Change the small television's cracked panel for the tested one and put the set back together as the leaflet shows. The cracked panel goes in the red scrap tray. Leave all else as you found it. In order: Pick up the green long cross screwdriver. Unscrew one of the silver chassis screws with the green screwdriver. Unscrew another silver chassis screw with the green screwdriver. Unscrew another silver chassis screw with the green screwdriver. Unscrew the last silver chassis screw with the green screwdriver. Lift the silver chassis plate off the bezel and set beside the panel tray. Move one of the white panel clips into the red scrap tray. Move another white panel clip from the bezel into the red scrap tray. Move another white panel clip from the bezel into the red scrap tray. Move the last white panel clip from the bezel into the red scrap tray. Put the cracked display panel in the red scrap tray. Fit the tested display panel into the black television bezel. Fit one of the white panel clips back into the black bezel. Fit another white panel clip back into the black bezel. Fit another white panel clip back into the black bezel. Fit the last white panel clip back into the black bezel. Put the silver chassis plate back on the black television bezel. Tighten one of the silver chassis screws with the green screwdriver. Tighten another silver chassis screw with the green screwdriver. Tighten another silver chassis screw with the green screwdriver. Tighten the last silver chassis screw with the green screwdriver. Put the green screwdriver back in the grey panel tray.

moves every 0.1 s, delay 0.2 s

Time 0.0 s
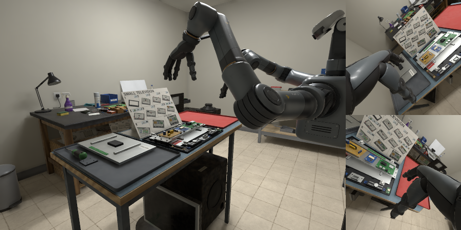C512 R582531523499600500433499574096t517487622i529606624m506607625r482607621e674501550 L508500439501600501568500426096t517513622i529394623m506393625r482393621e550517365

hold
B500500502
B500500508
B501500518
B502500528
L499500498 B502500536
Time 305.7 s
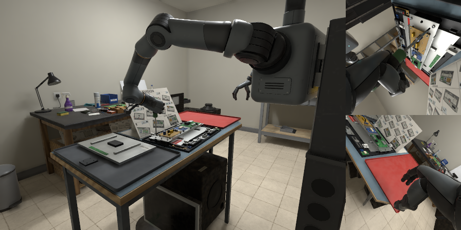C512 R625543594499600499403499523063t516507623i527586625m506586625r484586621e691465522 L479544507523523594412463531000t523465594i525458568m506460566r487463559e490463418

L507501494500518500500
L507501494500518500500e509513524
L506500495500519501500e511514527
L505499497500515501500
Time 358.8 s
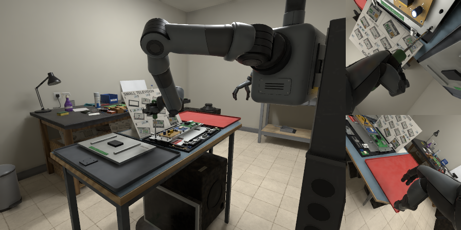C512 R625543594499600499403499523063t516507623i527586625m506586625r484586621e691465522 L456546491403523493498463407000t523465594i525459568m506461566r487463559e486471404

L503501492499480501500
L503501492499480500500
L503501491500480500500e504507519
L503501490500480501500e504507519
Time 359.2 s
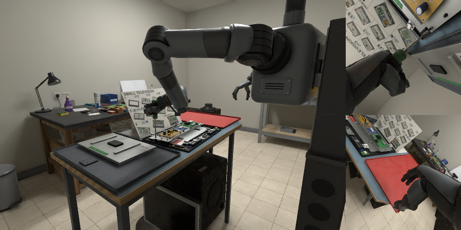C512 R625543594499600499403499522063t516507623i527586625m506586625r484586621e691465522 L457546486409522465525463411000t523465594i525459568m506461566r487463559e487474412

L503501491500480501500e505505520
L504501492500480500500e506504519
L505500493499480500500
L505500493499481501500
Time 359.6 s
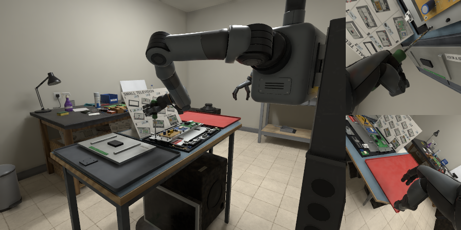C512 R625543594499600499403499523063t516507623i527586625m506586625r484586621e691465522 L459546481423523440550463422000t523465594i525459568m506461566r487463559e488477419

L506500494500481501500
L506500495500480500500
L504501496500485500500
hold
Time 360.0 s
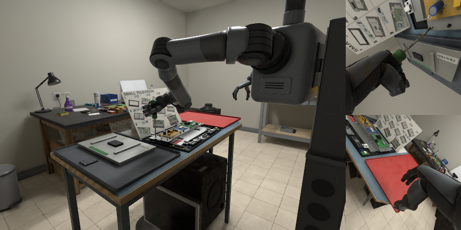C512 R625543594499600499403499523063t516507623i527586625m506586625r484586621e691465522 L462546478444523421571463439000t523465594i525459568m506461566r487463559e491480425

L501500500
hold
hold
L499498500499501500500
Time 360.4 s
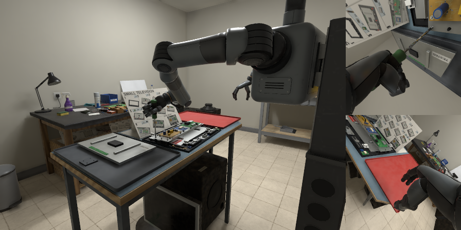C512 R625543594499600499403499523063t516507623i527586625m506586625r484586621e691465522 L464546476455523414578463449000t523465594i525459568m506461566r487463559e492483428

L499495501500503500500
L497493502500508501500
L495494504500514501500
L494496505500518500500e494486488
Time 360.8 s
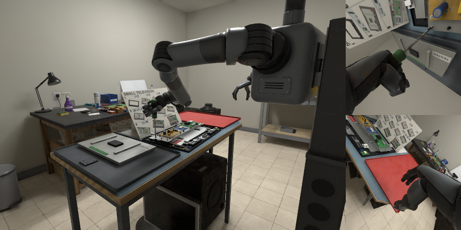C512 R625543594499600499403499523063t516507623i527586625m506586625r484586621e691465522 L464545477453522415577463448000t523465594i525459568m506461566r487463559e492482427

L494499505500519500500e495486486
L495500506500519500500
L496500507500519499500
L496499508501519499500
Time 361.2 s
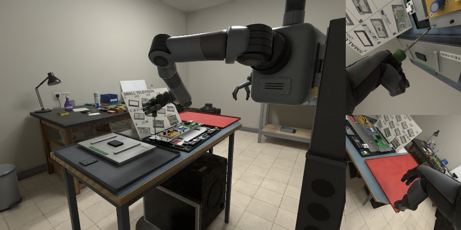C512 R625543594499600500403499522063t516507623i527586625m506586625r484586621e691466522 L460544479433522429562463431000t523465594i525459568m506461566r487463559e490477423

L497500507500519500500m500498499r500499500
L497500507500519500500m500497498
L497499509500519500500e497490484
L497499509500519500500m500497497r500499500e498490485
